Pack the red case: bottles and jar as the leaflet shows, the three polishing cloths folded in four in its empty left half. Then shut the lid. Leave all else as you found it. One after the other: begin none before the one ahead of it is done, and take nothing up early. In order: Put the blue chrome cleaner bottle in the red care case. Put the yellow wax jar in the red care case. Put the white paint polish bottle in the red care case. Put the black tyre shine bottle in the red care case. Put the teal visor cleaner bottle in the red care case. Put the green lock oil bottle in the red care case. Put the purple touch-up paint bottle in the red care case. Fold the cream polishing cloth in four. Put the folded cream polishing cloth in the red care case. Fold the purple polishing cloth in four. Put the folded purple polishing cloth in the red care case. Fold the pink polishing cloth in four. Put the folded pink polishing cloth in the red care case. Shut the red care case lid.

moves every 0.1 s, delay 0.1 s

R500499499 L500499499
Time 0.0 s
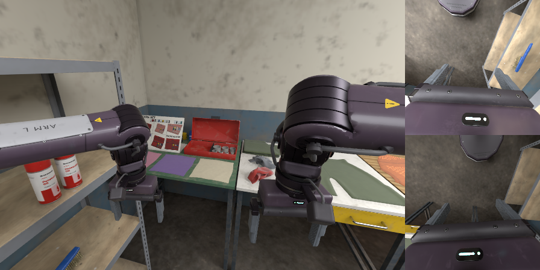C520 R541580316500600500400500505110e596509265 L455598346500600500400500505110e409522288 E503521

B501500500
B503500499
R500500499 B507500499
B511500499
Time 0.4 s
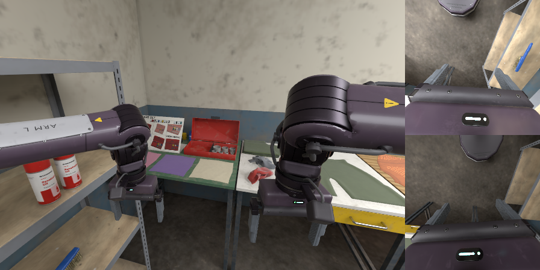C520 R541580316500600500400500505110e596509266 L455598347500600500400500505110e410522288 E503521

B514500498
B517500497
B520500497
B523500497
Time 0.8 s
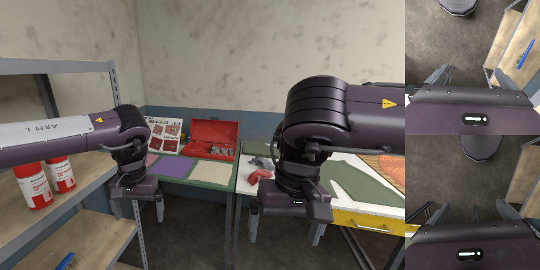C520 R541580316500600500400500505110e596509265 L455598347500600500400500505110e410522287 E503521

B527500496
B530500495
B532500495
B534500495
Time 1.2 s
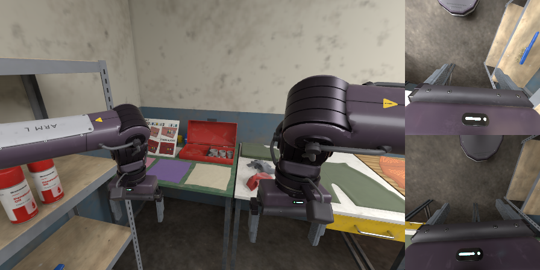C520 R541580316500600500400500505110e596509265 L455598347500600500400500505110e409522287 E503521

B537500494
B540500494
B542500494
L500500499 B544500493
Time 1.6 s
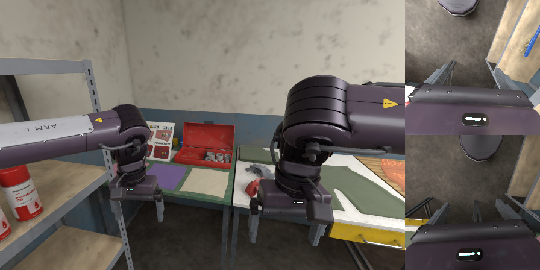C520 R541580316500600500400500505110e596509264 L455598347500600500400500505110e409522286 E503521

B546500493
B547500493
B548500492
B550500492
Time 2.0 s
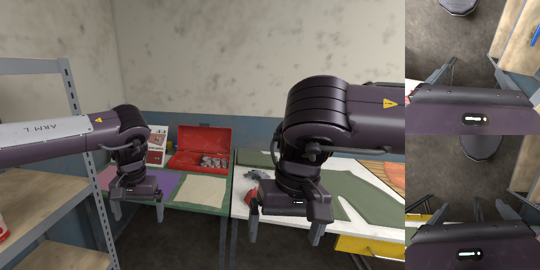C520 R541580316500600500400500505110e596509263 L455598346500600500400500505110e409522285 E503521

B551500492
B551500492
B552500492
B553500492
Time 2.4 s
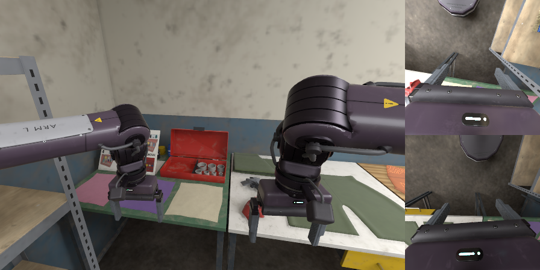C520 R541580316500600500400500505110e596509263 L455598346500600500400500505110e409522285 E503521

B553500492
B552500492
B552500492
B551500492
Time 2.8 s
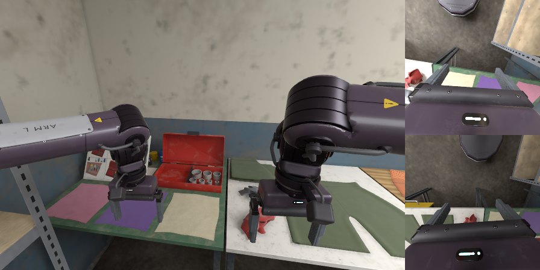C520 R541580316500600500400500505110e596509263 L455598346500600500400500505110e409522285 E503521

B551500493
B550499493
B548499492
B546500492
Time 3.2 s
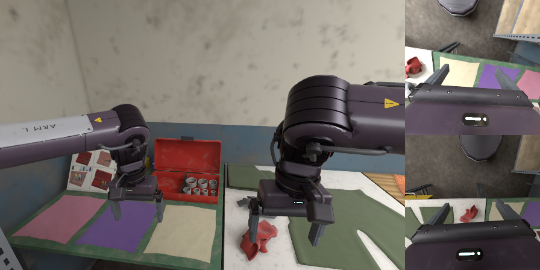C520 R541580316500600500400500505110e596509263 L455598346500600500400500505110e409522285 E503521

B545501493
B544500494
B542500494
B539500494
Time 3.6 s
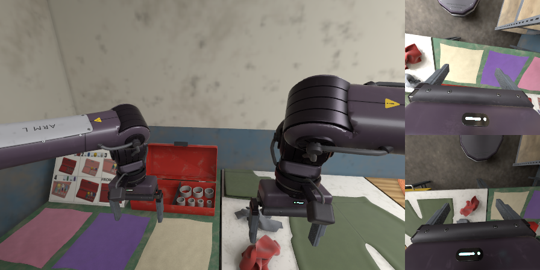C520 R541580316500600500400500505110e596509263 L455598346500600500400500505110e409522286 E503521

B537500494
B534500495
B532500495
L500499498 B529500495
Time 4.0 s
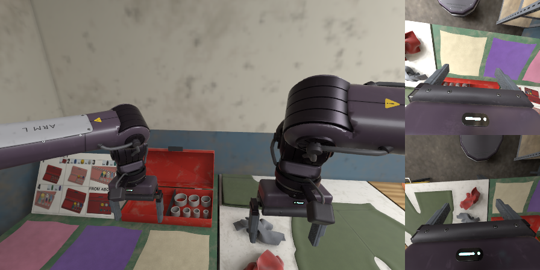C520 R540580316500600500400500505110e596509265 L455598346500600500400500505110e409522288 E503521

B526500496
B522500497
B520500497
B517500497
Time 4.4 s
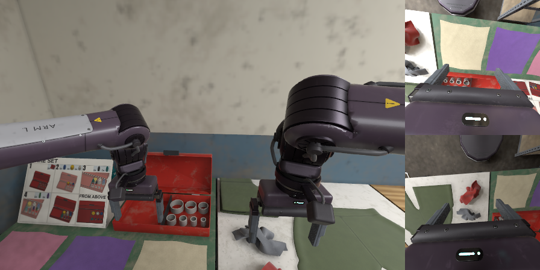C520 R540580316500600500400500505110e596509264 L455598346500600500400500505110e409522286 E503521

B513500498
B509500499
B506500499
B503500499
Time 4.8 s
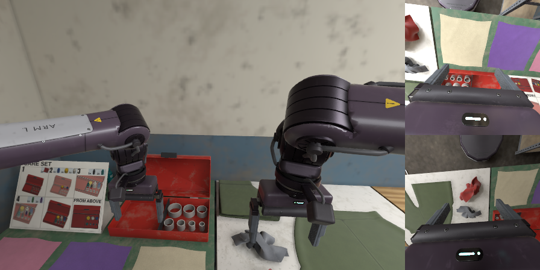C520 R540580316500600500400500505110e596509265 L455598346500600500400500505110e409522287 E503521

hold
hold
E504502
E524514
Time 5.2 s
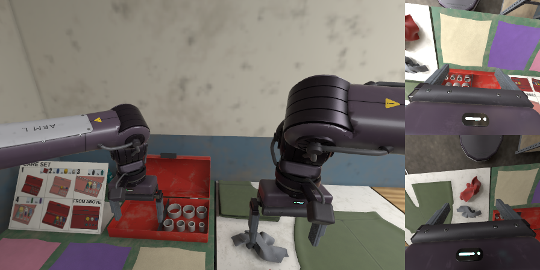C520 R541580316500600500400500505110e596509265 L455598346500600500400500505110e409522288 E503521

E554532
E582548
E595555
E585550
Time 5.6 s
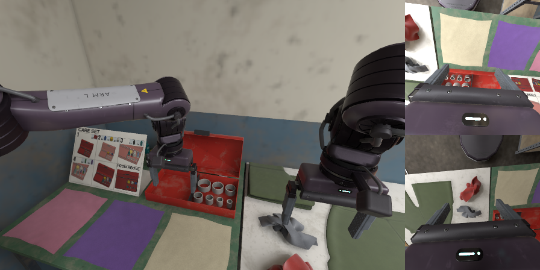C527 R556578308500600500403500524110e602507248 L478595353500600500403500524110e422520305 E514527

E557534
hold
hold
hold
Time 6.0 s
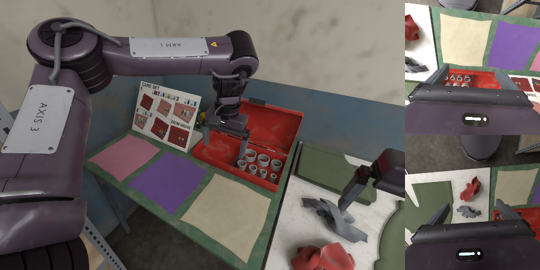C537 R577574289500600500414500551110e603503219 L516591356500600500414500551110e448516326 E531537

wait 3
E500501
E500516
E500544
E500576
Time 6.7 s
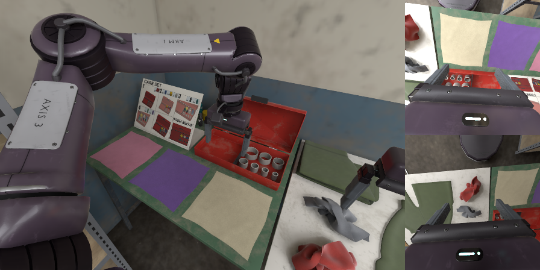C538 R578573288500600500415500552110e603502218 L517591356500600500415500552110e449515326 E531538

E500597
E500599
E500580
E500549
